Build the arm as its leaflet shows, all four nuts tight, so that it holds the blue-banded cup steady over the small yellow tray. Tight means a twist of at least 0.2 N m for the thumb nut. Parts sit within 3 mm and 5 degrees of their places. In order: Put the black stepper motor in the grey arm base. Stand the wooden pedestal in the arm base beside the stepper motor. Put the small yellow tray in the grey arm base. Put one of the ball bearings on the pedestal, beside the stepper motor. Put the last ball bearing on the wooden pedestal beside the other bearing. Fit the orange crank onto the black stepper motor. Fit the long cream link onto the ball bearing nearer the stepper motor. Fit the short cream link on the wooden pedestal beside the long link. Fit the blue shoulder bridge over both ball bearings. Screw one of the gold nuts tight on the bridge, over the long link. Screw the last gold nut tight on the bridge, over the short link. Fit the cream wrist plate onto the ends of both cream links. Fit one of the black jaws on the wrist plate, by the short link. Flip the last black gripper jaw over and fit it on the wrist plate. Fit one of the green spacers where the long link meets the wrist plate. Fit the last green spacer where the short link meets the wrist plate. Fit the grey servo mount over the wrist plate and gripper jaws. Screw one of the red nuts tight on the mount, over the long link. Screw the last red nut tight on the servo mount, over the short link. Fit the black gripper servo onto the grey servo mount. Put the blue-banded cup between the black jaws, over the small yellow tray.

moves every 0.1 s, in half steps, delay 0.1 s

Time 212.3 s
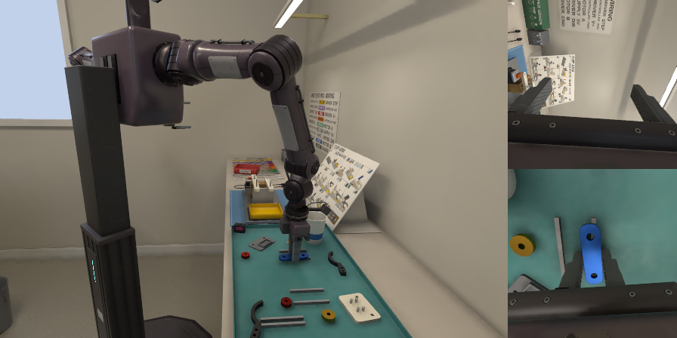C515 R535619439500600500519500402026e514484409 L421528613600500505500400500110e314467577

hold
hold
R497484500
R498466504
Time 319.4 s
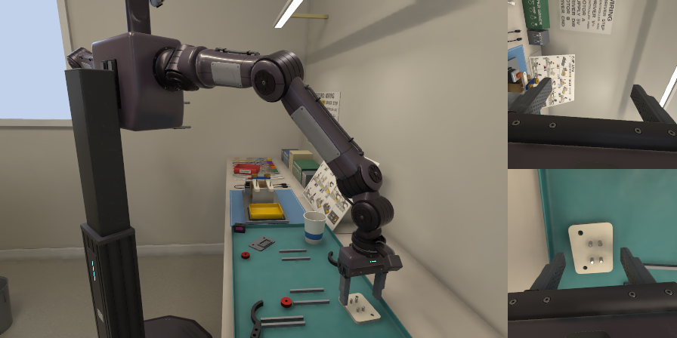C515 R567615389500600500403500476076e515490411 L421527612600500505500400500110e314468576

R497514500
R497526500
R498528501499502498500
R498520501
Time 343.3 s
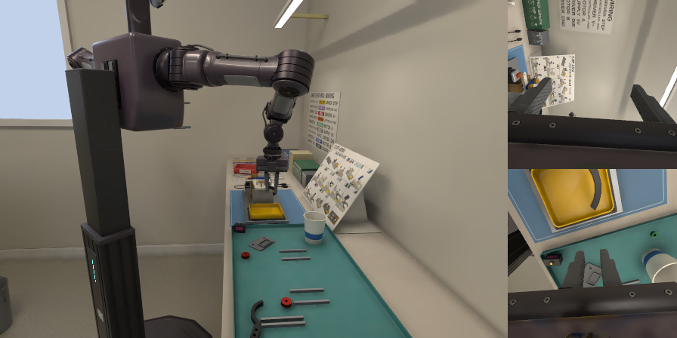C515 R520588494500600500598500482021e525488427 L421528613600500505500400500110e314468576

R487512420500564500500
R489512419500566500500
R489512419500566500500
R488512422500564500500
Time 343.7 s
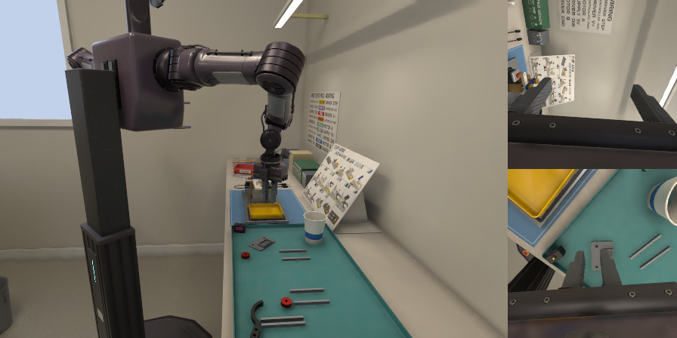C515 R518591476500600500578500437021e516487411 L421528613600500505500400500110e314468576

R488514422500564500500
R487514420500564500500e442484447
R487514420500564500500e438484452
R488516422500566500500e438486458
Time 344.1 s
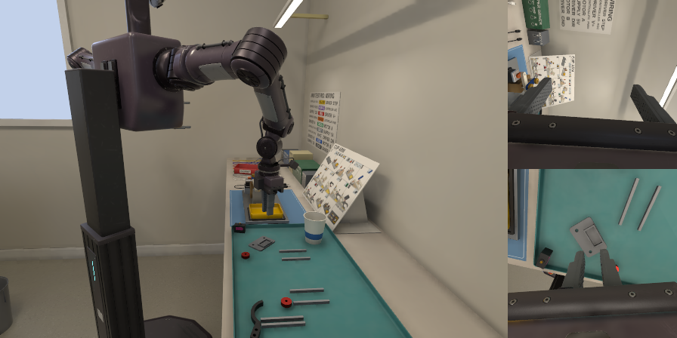C515 R515594459500600500538500408021e503483398 L421527613600500505500400500110e314469576

R487516420500566500500
R488516422500564500500
R487518420500564500500
R488518422499564498500e441492475
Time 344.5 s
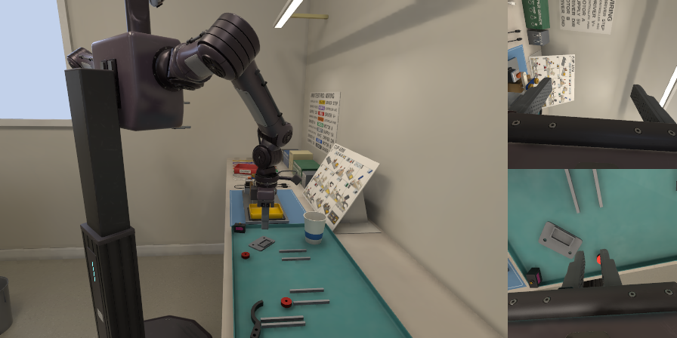C515 R513598440500600500483500401021e487478389 L421528613600500505500400500110e314469576

R487518420499564498500e441496478
R488520422502566499500e445498483
R487520420500566500500e450500486
R487520420500564500500e452500488
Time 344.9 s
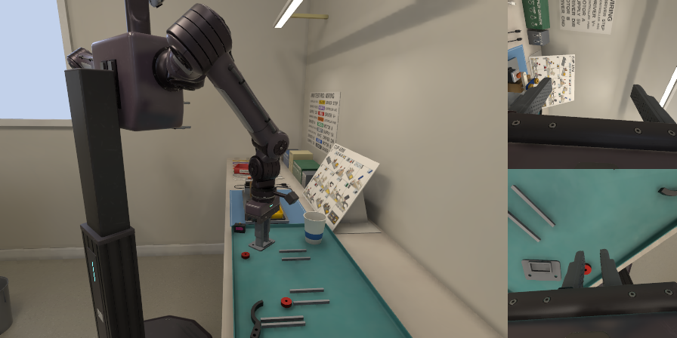C515 R511602425500600500442500418021e478478385 L421528613600500505500400500110e314469576

R488520422500564500500e453506489
R489522419500566500500
R488522422500564500500
R488522422500564500500e483502498
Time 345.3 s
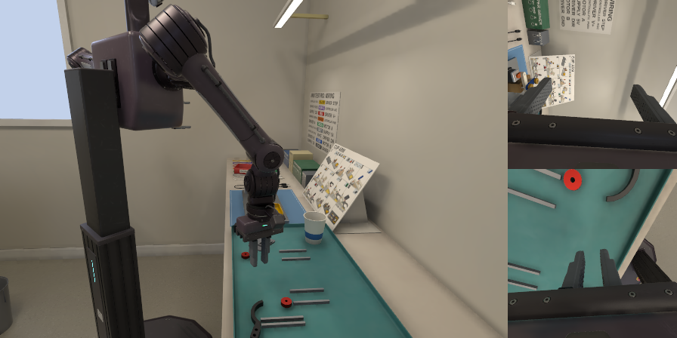C515 R508606408500600500410500456021e468479383 L421527613600500505500400500110e314469576

R488522422500566500500e486504498
R490522424499564498500e475516497
R490522436499552498500e476524496
R492520455500536500500e486526498
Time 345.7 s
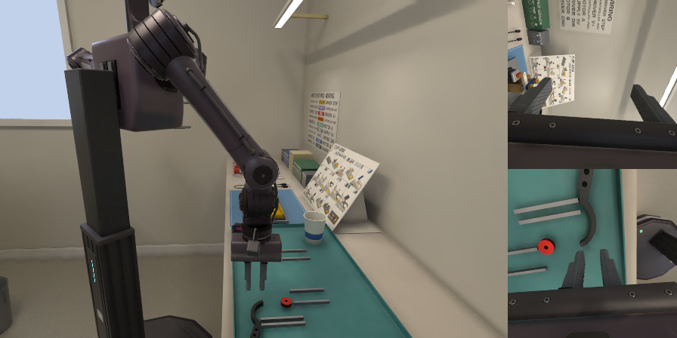C515 R506611391500600500400500504021e463481382 L421527613600500505500400500110e314469576

R496512475500520500500e497514500
Re500504500
hold
hold
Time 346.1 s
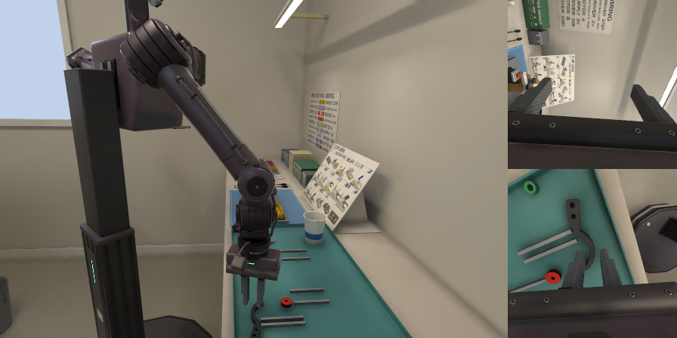C515 R505614384500600500403500522021e461484382 L421527612600500505500400500110e314469576

hold
hold
R500516500
R501532502
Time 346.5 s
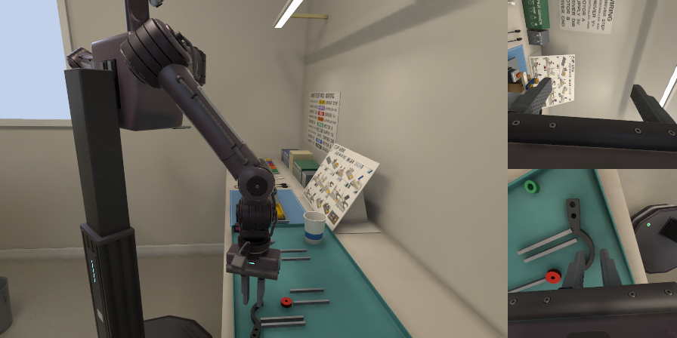C515 R505616384500600500402500522021e461485382 L421527613600500505500400500110e314469576

R501532502
R500522500
R498510501500498500500
R498502501
